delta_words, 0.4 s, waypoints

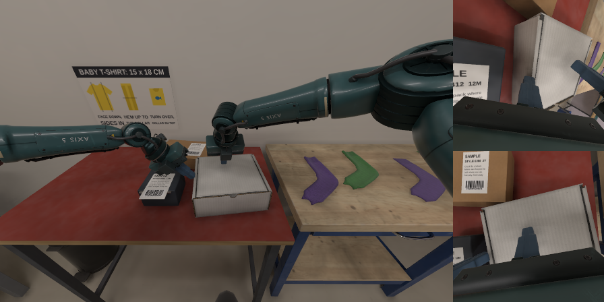R -10 311 443, -5 90 44, 99 0 12, 0. L -122 338 396, 55 81 20, 83 -55 -3, 0. Base. Head 0 32. Camera 429, 0 52 85, 100 0 0

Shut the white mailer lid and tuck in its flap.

R left 13 down 4 away 71 tipaway 6 tipleft 1 open 2 L down 8 near 2 tipnear 1 tipleft 1 B500500500 E501501
